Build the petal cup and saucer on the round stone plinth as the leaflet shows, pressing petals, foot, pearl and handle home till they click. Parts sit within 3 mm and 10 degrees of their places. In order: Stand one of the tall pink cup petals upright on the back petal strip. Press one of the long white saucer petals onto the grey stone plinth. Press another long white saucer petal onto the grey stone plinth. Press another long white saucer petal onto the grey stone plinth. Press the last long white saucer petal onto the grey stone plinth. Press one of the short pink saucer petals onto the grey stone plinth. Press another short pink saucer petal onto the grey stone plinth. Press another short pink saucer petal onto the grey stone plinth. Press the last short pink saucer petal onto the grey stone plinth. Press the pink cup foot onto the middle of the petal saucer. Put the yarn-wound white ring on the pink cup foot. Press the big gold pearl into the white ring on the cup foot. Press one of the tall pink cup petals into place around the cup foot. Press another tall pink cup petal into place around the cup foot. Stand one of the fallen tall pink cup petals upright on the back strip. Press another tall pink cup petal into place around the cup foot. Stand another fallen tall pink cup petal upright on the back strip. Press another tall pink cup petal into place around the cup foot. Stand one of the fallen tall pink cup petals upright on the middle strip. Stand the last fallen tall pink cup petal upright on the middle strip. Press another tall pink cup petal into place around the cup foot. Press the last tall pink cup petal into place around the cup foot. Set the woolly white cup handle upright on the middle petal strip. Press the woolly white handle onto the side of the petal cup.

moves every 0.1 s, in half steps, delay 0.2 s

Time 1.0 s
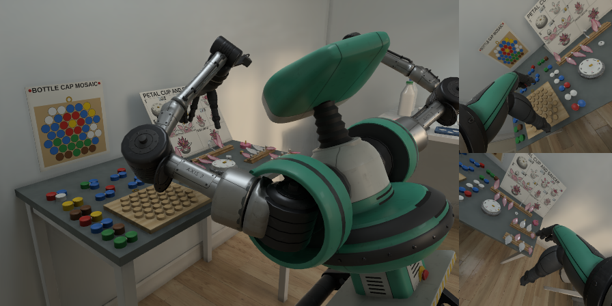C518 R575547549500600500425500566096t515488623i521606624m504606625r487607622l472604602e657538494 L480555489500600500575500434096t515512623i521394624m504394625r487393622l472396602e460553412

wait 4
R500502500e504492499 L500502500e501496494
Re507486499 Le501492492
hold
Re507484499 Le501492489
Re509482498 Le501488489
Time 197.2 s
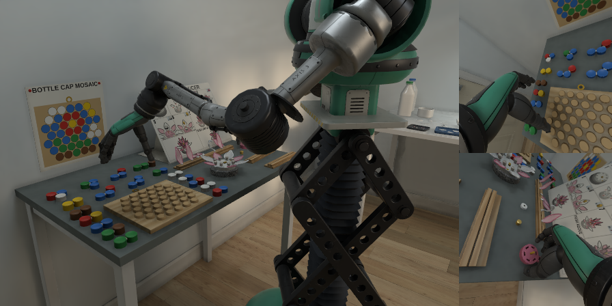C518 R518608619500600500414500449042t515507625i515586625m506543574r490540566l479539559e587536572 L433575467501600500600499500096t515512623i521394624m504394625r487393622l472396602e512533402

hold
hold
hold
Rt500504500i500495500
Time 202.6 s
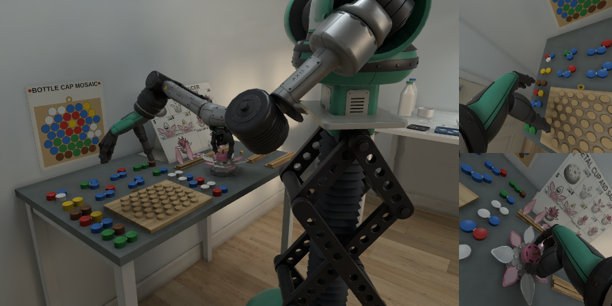C518 R494597544502600505422499562029t516516624i516574625m506545562r490543556l478542551e598548534 L433575467501600500600499500096t515512623i521394624m504394625r487393622l472396602e513533402

hold
R503502500
R504506502e503498510
R505510503e503496516
R505510503e503496516
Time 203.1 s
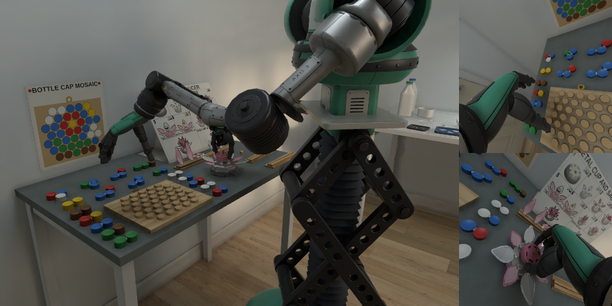C518 R495598545502600505422499562029t517516624i516574625m506545562r490543556l478542551e599548534 L433575467501600500600499500096t515512623i521394624m504394625r487393622l472396602e513533402

R506510501e503496513
R503510500e501498514
R500512500e497498515
R499512498e497498515
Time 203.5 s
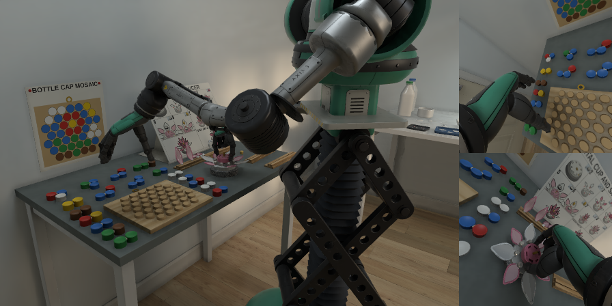C518 R495600545502600505422499562029t517516624i516574625m506545562r490543556l478542551e599547538 L433575467501600500600499500096t515512623i521394624m504394625r487393622l472396602e512534402

R502512499e497498515
R502512499e497498515
R502512499e497498515
R502514499t500521497e496498514
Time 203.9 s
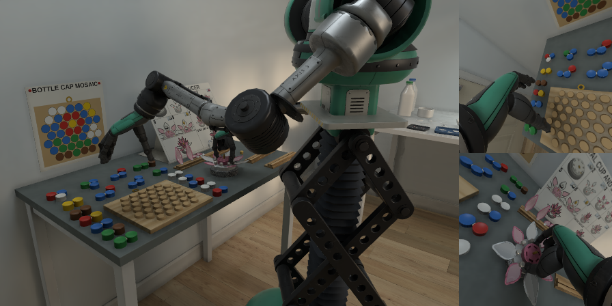C518 R495602545502600505422498562029t517516624i516574625m506545562r490543556l478542551e599547541 L433575467501600500600499500096t515512623i521394624m504394625r487393622l472396602e512533402

R502516499e496500514
R502514499499500498500
R500500500e502500493
Re502500490
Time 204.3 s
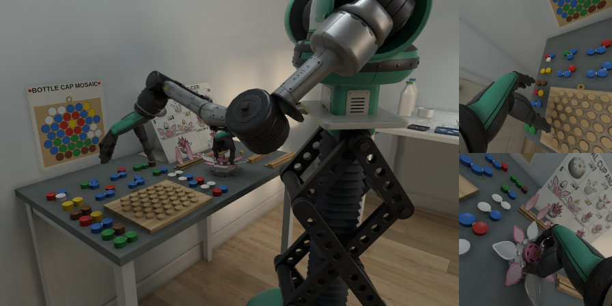C518 R495603545501600505422498562028t515516624i515574625m506545562r490543556l478542551e598547544 L433575467501600500600499500096t515512623i521394624m504394625r487393622l472396602e513534402

hold
hold
hold
hold
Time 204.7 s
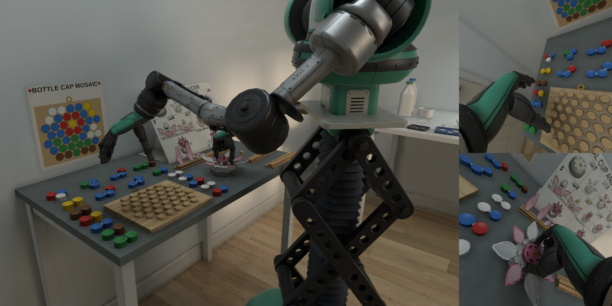C518 R495603545502600504422499563029t515516625i515574625m506545562r490543556l478542551e598547542 L433575467501600500600499500096t515512623i521394624m504394625r487393622l472396602e513533403

R502500499t501511498i501489498
Rt500501500i500500501
Rt500499500i500501500
Rt500498500i500501500
Rt500498500i500501499
Rt500497500i500502500
Rt500494500i501506500m500499504r500500503l501498502
Ri500506500m500499506r500499504l500499502
R500498500t499497500i500504500r500497505l500499504
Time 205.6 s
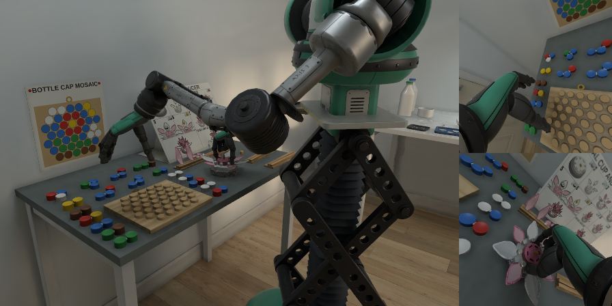C518 R495603545502600504422499562035t516512625i515579626m506545563r490543556l478542551e598547542 L433575467501600500600499500096t515512623i521394624m504394625r487393622l472396602e513533402

R500496500t500501500m500500506r500498506l500499503
R500490500i500499500m500500506r500500504l501497504
R500484500t500502500i500499500r500501503l501498503
R501474502m500500503r500500502l501499504
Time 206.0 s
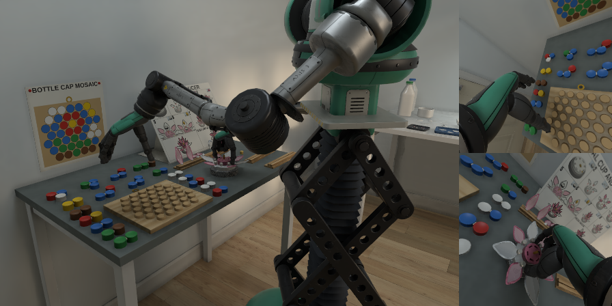C518 R495602545502600504422499562038t515510625i515583626m506544571r490540563l478540556e598547542 L433575467501600500600499500096t515512623i521394624m504394625r487393622l472396602e513533402

R501464504t500502500i500498500r500499502
R502456519t500507500i500492500
R504454536t500503500i500496500
R508464560498502501500t500506499i500494499m500500499l500501500
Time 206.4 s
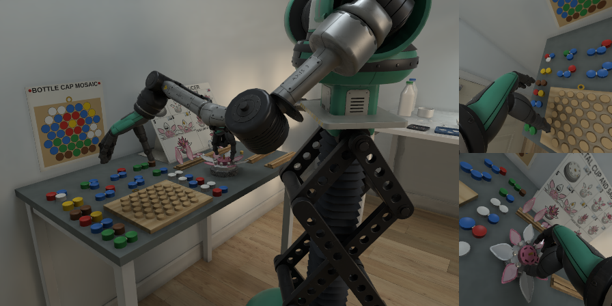C518 R496595546502600504422499562034t515513625i515580626m506544574r490540566l479539559e599546543 L433575467501600500600499500096t515512623i521394624m504394625r487393622l472396602e513533402

R511480582498504501500t500501500i500498500m500500501
R514500602496504501500t500504500i500495500
R515514609496504501500t500503500m500500501e517472543
R516528604497504503500t500504500e513474538
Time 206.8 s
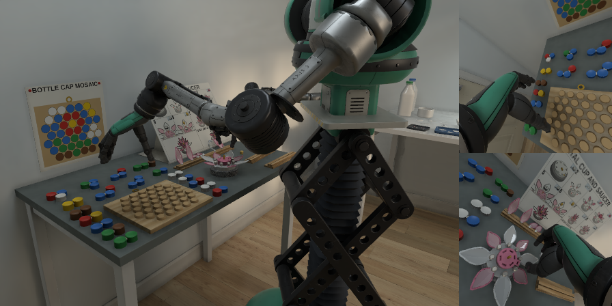C518 R498591564501600502423500564026t515518624i515574625m506544575r490540566l479539559e602542550 L433575467501600500600499500096t515512623i521394624m504394625r487393622l472396602e513533402

R513536588497504503500i500497500
R511540566498504501500t500510498i501490498m500500498r500500498l500500499
R508540548t500501500i500499500m500500499r499500500l500499500
R504536527t499500500i499502500r500500501
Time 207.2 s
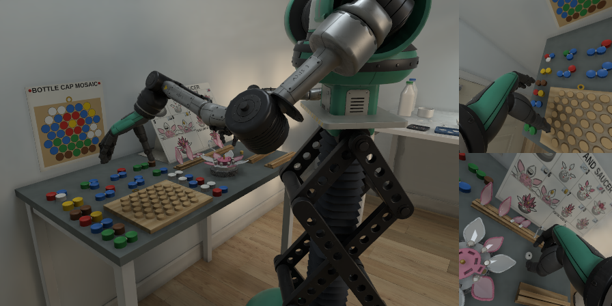C518 R500597580500600500425500566020t515522624i516569625m506544574r490540565l479540559e603538556 L433575467501600500600499500096t515512623i521394624m504394625r487393622l472396602e513533402

R501530514i499505501m500500501l500500501
R501520504
R501510502
hold
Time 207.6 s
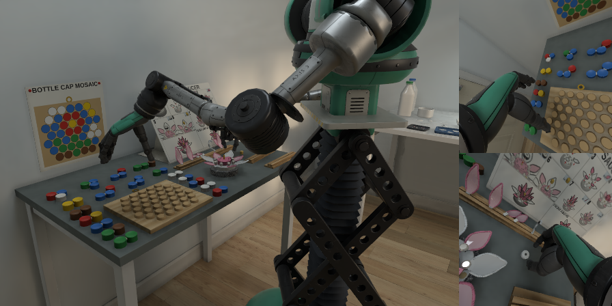C518 R501604584500600500425500566020t515522624i515571625m506544574r490540566l478539560e602539556 L433575467501600500600499500096t515512623i521394624m504394625r487393622l472396602e513533402

R500500500
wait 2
R499502498
R497506497
R496510498
R496510498
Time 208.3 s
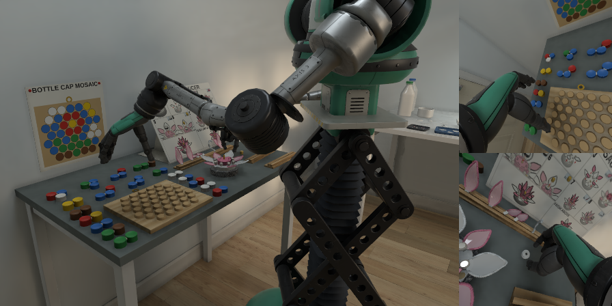C518 R500605584500600500425500566020t515522624i515571625m506544574r490540566l478539560e602539556 L433575467501600500600499500096t515512623i521394624m504394625r487393622l472396602e513533402

R499512498
R499512498
R499512498
R499510498
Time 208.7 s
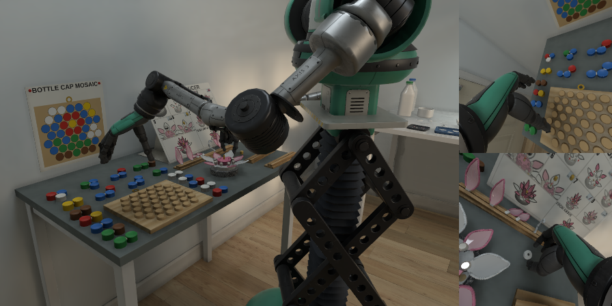C518 R500607583500600500425500566020t515522624i515571625m506544574r490540566l478539560e601540555 L433575467501600500600499500096t515512623i521394624m504394625r487393622l472396602e513533402

R500510500
R500510500
R500512500
R500512500
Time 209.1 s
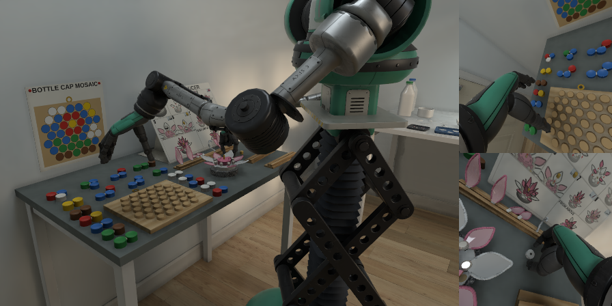C518 R500609583500600500425500566020t515522624i515571625m506544574r490540566l478539560e600541554 L433575467501600500600499500096t515512623i521394624m504394625r487393622l472396602e513533402

R500512500
R500510500
hold
R500500500
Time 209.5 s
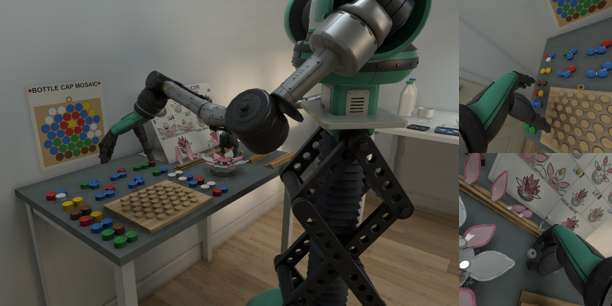C518 R500612583500600500425500566020t515522624i515571625m506544574r490540566l478539560e600542554 L433575467501600500600499500096t515512623i521394624m504394625r487393622l472396602e513533402

Rt501501500
R500500500
Ri500501500
hold
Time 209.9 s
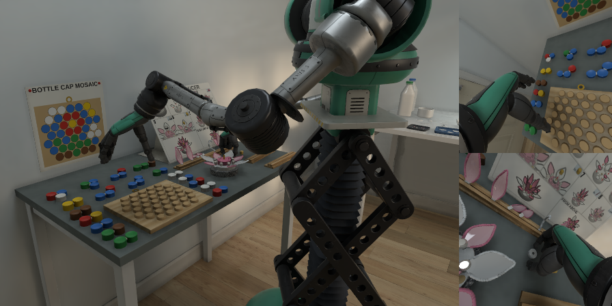C518 R499612583500600500425500566020t515523624i515571625m506544574r490540566l478539560e600542554 L433575467501600500600499500096t515512623i521394624m504394625r487393622l472396602e513533402

hold
Rt500502500i500497500
Rt500504500i500495500
R500498500
R500494500t500504500i500495500
R500490500t500503500i500495500
R500486500t500503500i500495500
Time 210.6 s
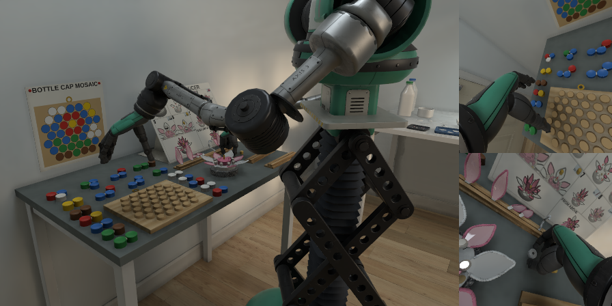C518 R499611583500600500425500566013t515527624i515567625m506544574r490540566l478539560e600542554 L433575467501600500600499500096t515512623i521394624m504394625r487393622l472396602e513533402

R502484499t499503500i500495500
R500488500t499503500i500495500
R500492500t500503500i501495500
Rt500504500i501494500
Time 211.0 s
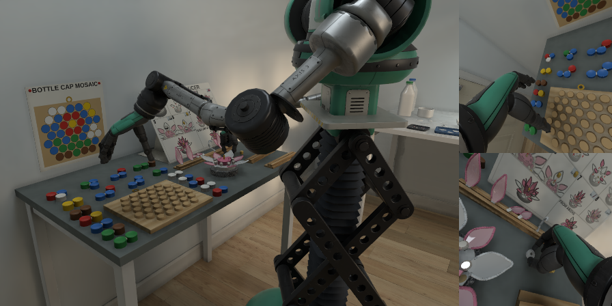C518 R500609583500600500425500566007t515530624i515561626m506544574r490540566l478539560e601541554 L433575467501600500600499500096t515512623i521394624m504394625r487393622l472396602e513533402

Rt500504500i500494500
Rt500504500i500494500
Rt500504500i501495499
Rt500498500i500504500
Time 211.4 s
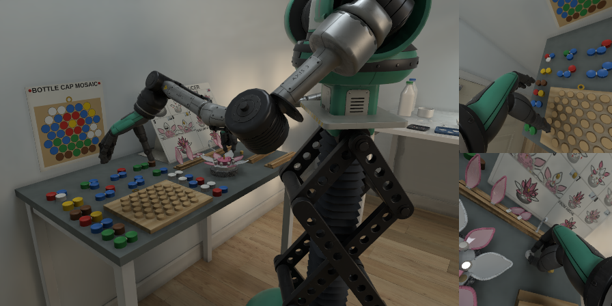C518 R500608583500600500425500566000t515535624i516555626m506544574r490540566l478539560e601541554 L433575467501600500600499500096t515512623i521394624m504394625r487393622l472396602e513533402

Rt500492500i499514500
Rt500486500i498519500
hold
hold
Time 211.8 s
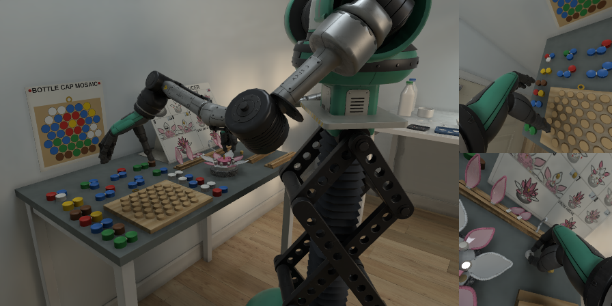C518 R500608583500600500425500566010t515529624i516564626m506544574r490540566l478539560e601541554 L433575467501600500600499500096t515512623i521394624m504394625r487393622l472396602e513533402

hold
Ri500501500
hold
R500498500
R501492502
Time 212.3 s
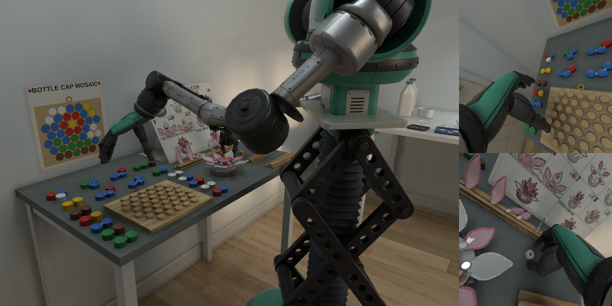C518 R500608583500600500425500566020t515522624i515571625m506544574r490540566l478539560e601541554 L433575467501600500600499500096t515512623i521394624m504394625r487393622l472396602e513533402

R503484503498500501500
R505480506
R507480505
R507486505
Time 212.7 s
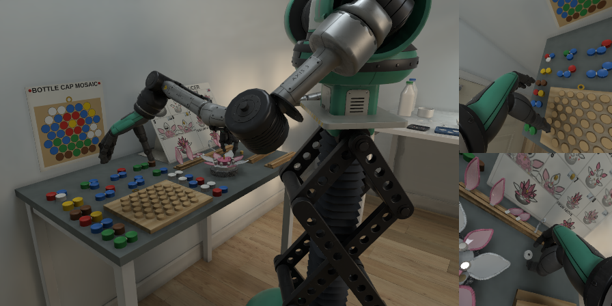C518 R500605584499600499425500566020t515522624i515571625m506544574r490540566l478539560e602540555 L433575467501600500600499500096t515512623i521394624m504394625r487393622l472396602e513533402

R504492505
hold
hold
hold
